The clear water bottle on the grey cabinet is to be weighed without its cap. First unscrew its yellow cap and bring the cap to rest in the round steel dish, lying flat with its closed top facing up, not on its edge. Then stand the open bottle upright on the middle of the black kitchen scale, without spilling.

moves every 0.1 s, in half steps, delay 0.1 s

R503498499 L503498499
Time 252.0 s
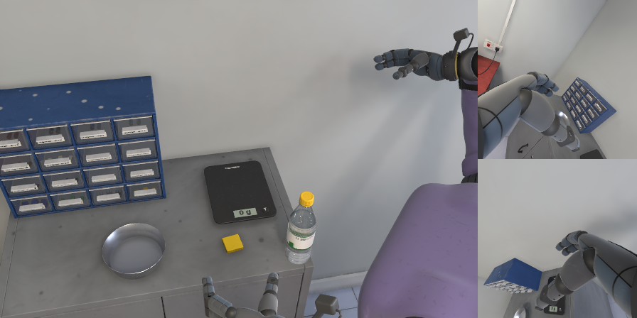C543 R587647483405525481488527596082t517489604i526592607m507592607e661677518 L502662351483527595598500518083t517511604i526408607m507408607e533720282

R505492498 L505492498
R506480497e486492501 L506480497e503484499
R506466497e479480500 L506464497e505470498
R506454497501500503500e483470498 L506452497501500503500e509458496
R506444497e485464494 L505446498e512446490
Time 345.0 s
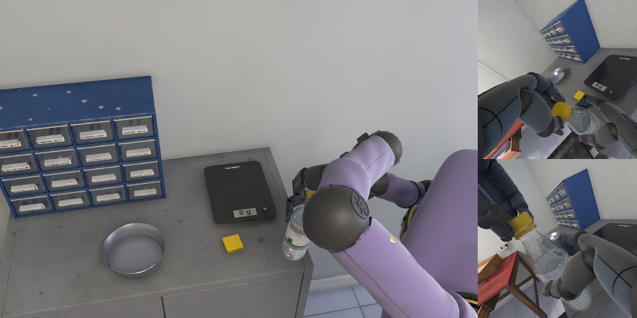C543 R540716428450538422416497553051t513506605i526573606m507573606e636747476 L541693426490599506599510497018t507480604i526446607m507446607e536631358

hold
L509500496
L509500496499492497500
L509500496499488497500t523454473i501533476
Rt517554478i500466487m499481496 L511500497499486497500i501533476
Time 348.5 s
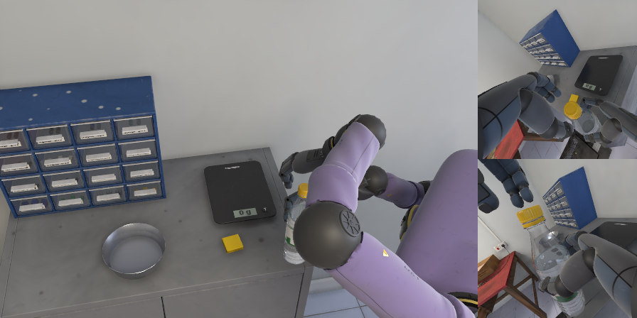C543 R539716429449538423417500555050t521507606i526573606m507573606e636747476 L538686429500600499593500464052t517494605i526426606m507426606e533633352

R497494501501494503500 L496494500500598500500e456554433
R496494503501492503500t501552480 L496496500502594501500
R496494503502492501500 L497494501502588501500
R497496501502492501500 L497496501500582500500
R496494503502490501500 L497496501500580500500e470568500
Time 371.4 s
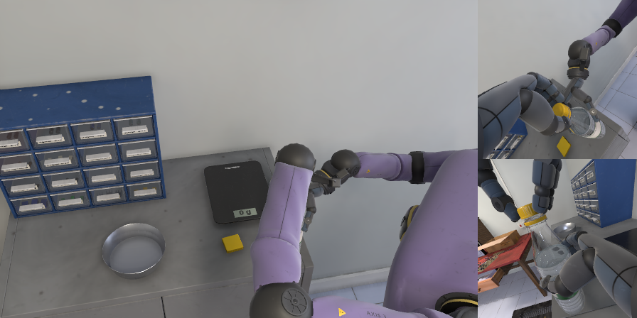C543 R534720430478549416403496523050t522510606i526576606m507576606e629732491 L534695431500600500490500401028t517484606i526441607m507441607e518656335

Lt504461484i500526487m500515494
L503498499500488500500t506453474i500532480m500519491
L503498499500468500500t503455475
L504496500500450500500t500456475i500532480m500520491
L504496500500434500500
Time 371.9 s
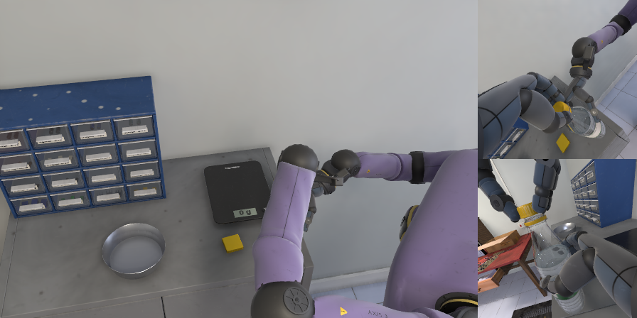C543 R534720430478549416403496523050t522510606i526576606m507576606e629732491 L534695431500600500501500400019t524478605i526443606m507443606e518654335

L504498500500424500500t498457475
L505498498499418502500
L504498497499414502500e531448548
L503496499500408500500t497457475i500532480
L503496499500402500500
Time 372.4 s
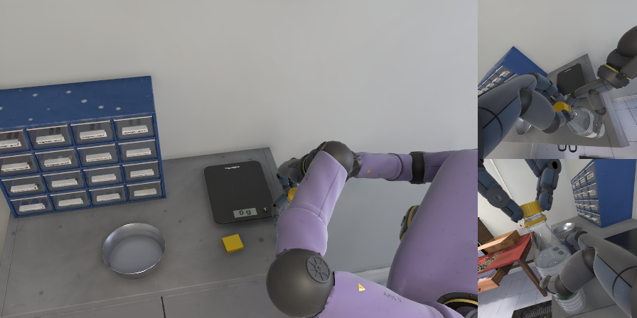C543 R535720430478549416403496523050t521510606i526576606m507576606e629732491 L534695431500600499566500425019t524478605i526443606m507443606e524642341

L505498498500400500500e542464582
L505498498499398502500t496457475
Rt505549478m499480497 L505496498497400501500
L504496497498400499500e540496578
L504498497499398502500t495457475
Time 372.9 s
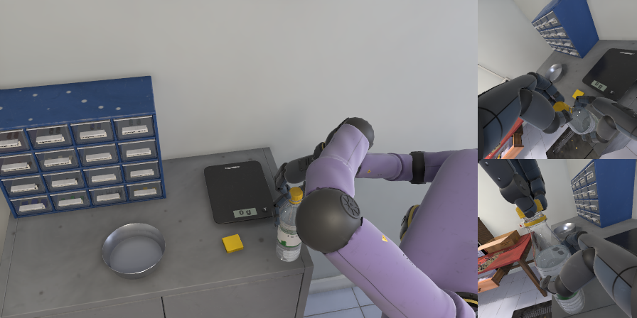C543 R535720430478549416403496523050t521510606i526576606m507576606e629732491 L534694431500600499600500508019t524478605i526443606m507443606e535634362

L506498497499400502500e537508567
L506498497500402500500e536508560
L504496497500400500500e515530553
L505492498500430500500t494457475e495538536
L502492496498472499500e492522514
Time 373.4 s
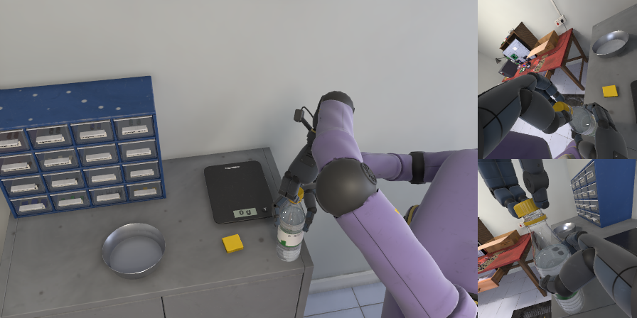C543 R535720430478550416403496523050t523510606i526576606m507576606e629732491 L534694431500600500551500586019t523478605i526443606m507443606e543636378

L505486496
L506480497
L503476499t493459478i500530482m500518493e511490501
L501474498t491464483i500527485m500515494e517484502
L501480498t491467486i500525487m500514495e512488502
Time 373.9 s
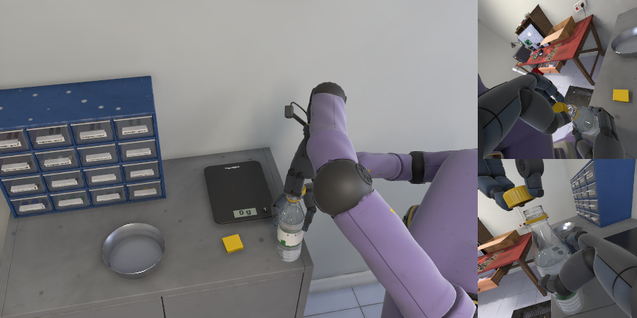C543 R534720430478550416403497523050t524510605i526576606m507576606e629732491 L534690431500600499540501592021t520479605i526443606m507443606e544637379

Rt501550478 Lt495466486
Lt500465486
hold
Lt506464486
hold
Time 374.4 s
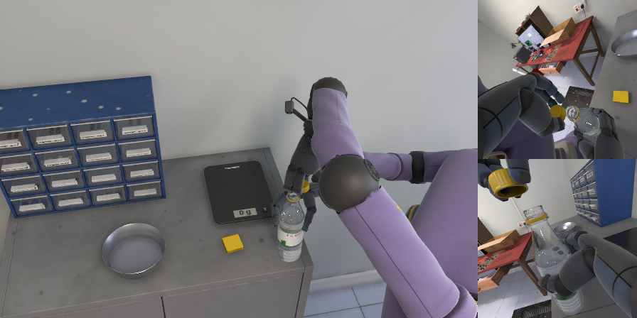C543 R534720430478549416403497523050t524510605i526576606m507576606e629732491 L534688431500600499540501592023t507482604i526443607m507443607e545635379

Lt508464486i500525487
Rt500549478 L500498496
hold
Lt507464486
hold
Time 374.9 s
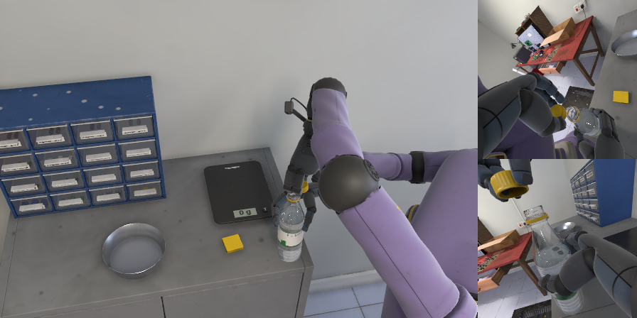C543 R534720430478549416403497523050t524510605i526576606m507576606e629732491 L534688431500600499540501592023t509482605i526443607m507443607e545635379

hold
L488494493499506502500
L471492491499514502500
Rt499549478 L449492489496524503500t505463486e498492487
L431492488496532503500e499490486
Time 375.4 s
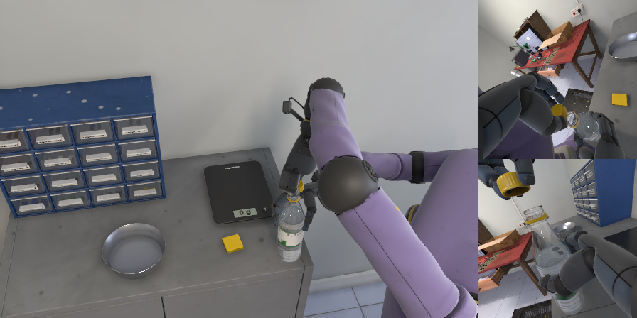C543 R534720430478549416403497523050t524510605i526576606m507576606e629732491 L531687430499600499545502589023t512482605i526443607m507443607e544635378

L421494492495536504500t505461484i500526487m500515494e488500484
L416500496495536504500t505458480i500528484m500517493e480510487
L417504499495538504500t504456477i500530482m500518492e473518488
R501496498 L417506499496538507500t503453474i500532480m500519491e468522483
R499486502500504500500 L419510500496538507500t501454474e471522482
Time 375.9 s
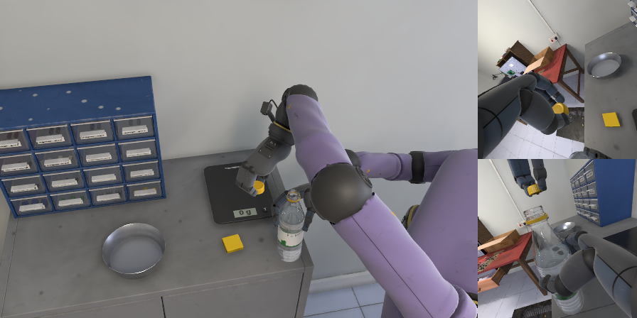C543 R534720430478549416403497523050t523510605i526576606m507576606e629732491 L509687429496600494571507570021t520480605i526444606m507443606e540635373

R496476507500506500500 L420514498496538507500
R492458516499510502500 L420520496497538505500e461534475
R486448526502516501500 L422524497499538506500e454544471
R478454541502520501500 L423530495498538508500e462538473
R472464553502520501500 L425534496498538508500
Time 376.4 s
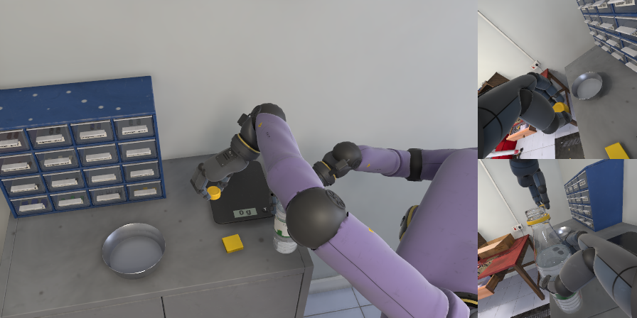C543 R532713434472550418405498531050t522510605i526576606m507576606e627730492 L486693429488599494591513540020t522479605i526444606m507443606e531643366

R469480558502520501500 L429538496501538507500
R465490561502522501500 L428540495501538507500t498455474
R465496561502522501500 L429544494501538507500
R465496561502520501500t499549478 L432544495501538507500
R467496562502520501500 L433546494502538508500
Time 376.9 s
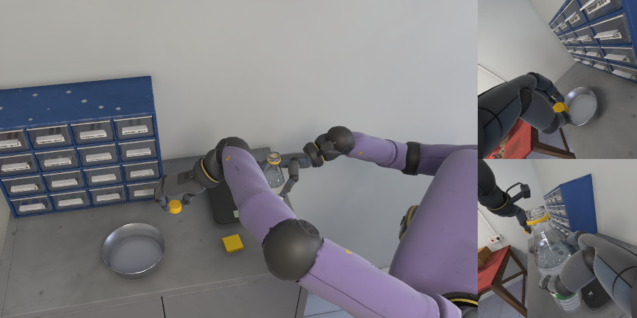C543 R522709450456551426413497549050t522510605i526576606m507576606e624726494 L465704428480598498598520504020t522479605i526443606m507443606e523652358

R467496562502522501500 L433546494502538508500t497455474i500532479
R466496559502522501500t501548479 L433548494502538508500
R466498559502522501500e482492491 L435550495502538508500
R465498561503522499500e481492490 L446556494504536505500
R467496562503520499500 L459558496504534502500
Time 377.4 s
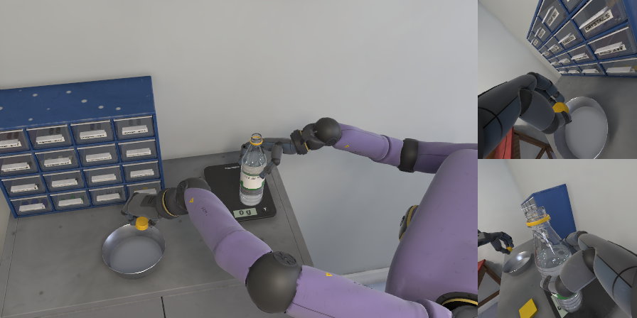C543 R511709468442551437425496565050t520510605i526576606m507576606e621724494 L446718428475597507592526469020t521479605i526443606m507443606e517665353

R470496556502520501500 L472548497501526503500t496455474
R473496551502518501500 L486532497501518503500
R479494539502514501500 L497514496
R489494526502510501500 L502502496502502501500
R496496512 L505496498
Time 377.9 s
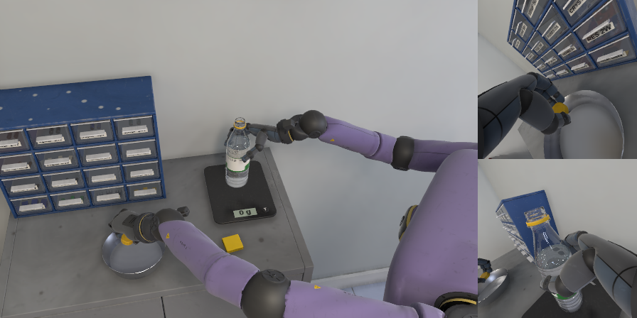C543 R502709483433552448437495577050t520510605i526576606m507576606e617720492 L438730427476596513583527451021t519480605i526443606m507443607e516676353

hold
hold
hold
hold
hold
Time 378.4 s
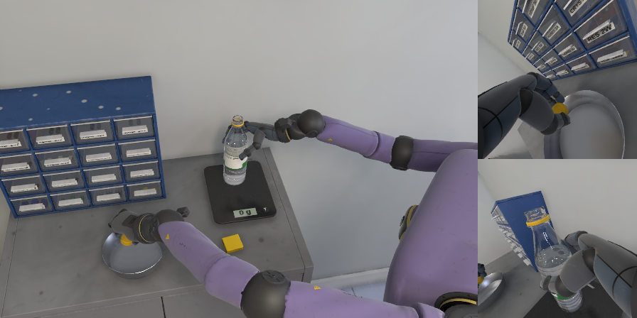C543 R501709484431552450438495578050t520510605i526576606m507576606e616720492 L438730427476596513583528451021t518480605i526443607m507443607e516676353

L509496500
L511496501
hold
hold
L504502497
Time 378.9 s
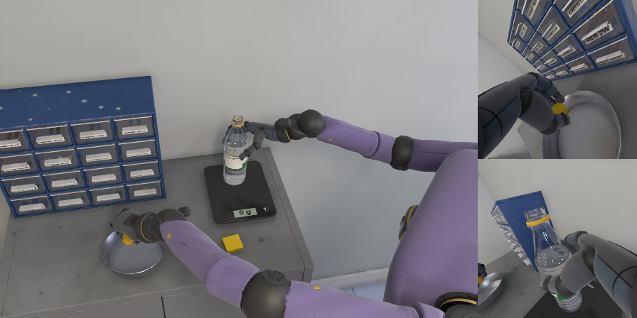C543 R501709484431552450438495578050t520510605i526576606m507576606e616720492 L439730427476596513583528451021t518480605i526443607m507443607e516676353

L505512496
L506524497
L506534497
L506536497
L506534497
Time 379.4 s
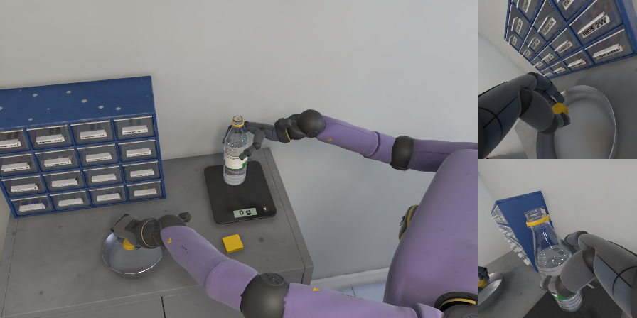C543 R501710484431552450438495578050t520510605i526576606m507576606e616720492 L439735427476596513583528451021t518480605i526443607m507443607e516679353

L505528498
Rt502548478m500480497 L505518498
L506512497
L506508497
L506504497
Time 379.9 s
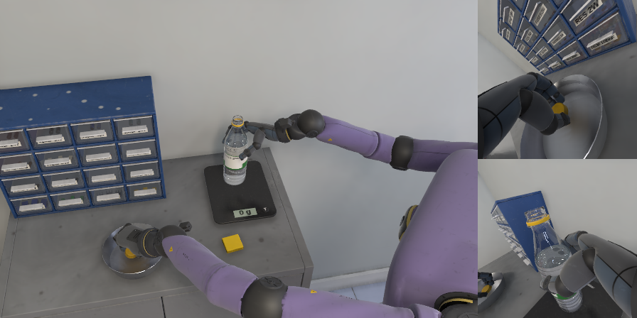C543 R501710484431552450438495578050t521510605i526576606m507576606e616720492 L439743427476596513583528451021t518480605i526443607m507443607e516684354

hold
L505498498
hold
Lt500463484i500526486m500515494
Lt498486497i500509497m500505499
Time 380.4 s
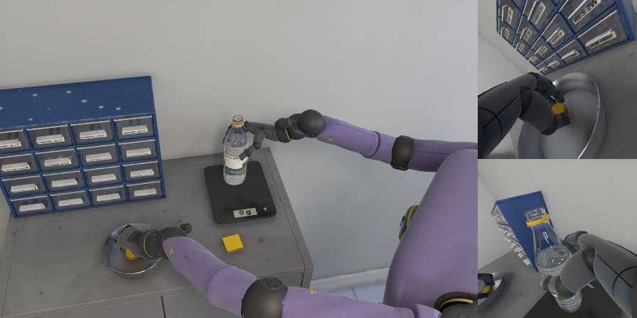C543 R501709484431552450438495578050t521510605i526576606m507576606e616720492 L439744427476596513583528451021t518480605i526443607m507443607e516684355

Lt500501500i500499500m500499500
Lt500503500i500497500m500497500
Lt500505499i500496499m500496499
Lt499512499i500490499m500488499
Rt503549478 Lt499512500m500487499
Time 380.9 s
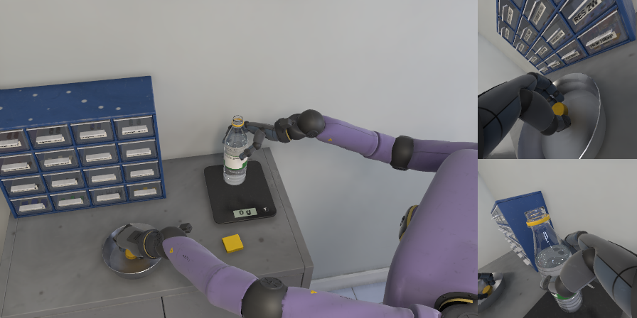C543 R501710484431552450438495578050t521510605i526576606m507576606e616720492 L439743427476596513583528451028t518482605i526439607m507439607e516684355

Lt498511501m500493500
Li500499500m500499500
hold
L505502496
L505494496
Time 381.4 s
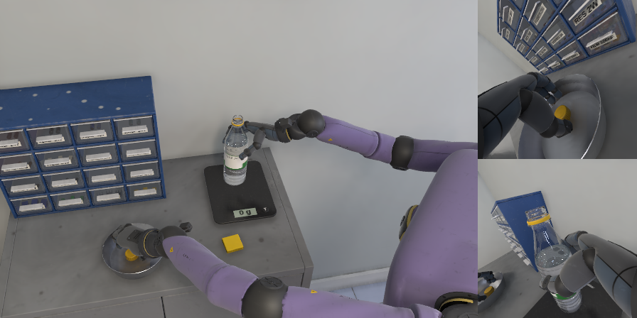C543 R501709484431552450438495578050t522510605i526576606m507576606e616720492 L439743427476596514583528451044t517490605i526430606m507430606e516684355

L507482495t499505500
L507460495t499503500
L510438494t500497500e498464487
L521422491502502501500t500495500e496450473
L530412482502506501500e497444455
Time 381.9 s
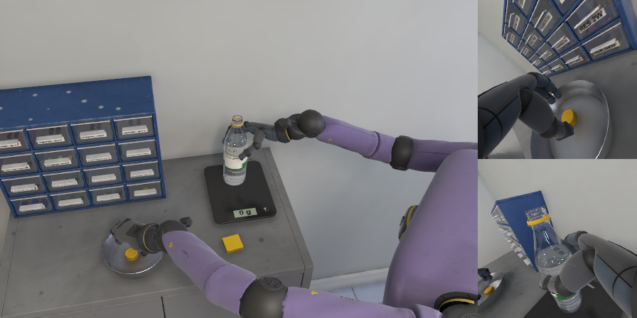C543 R501710484431552449438495578050t522510605i526576606m507576606e616720492 L440736426476596513583528451048t516494606i526430606m507430606e515679352

L547416471503512504500
L563428463504518505500
L574440456508524506500
L580448452509530509500
L583454451509532509500e521486402
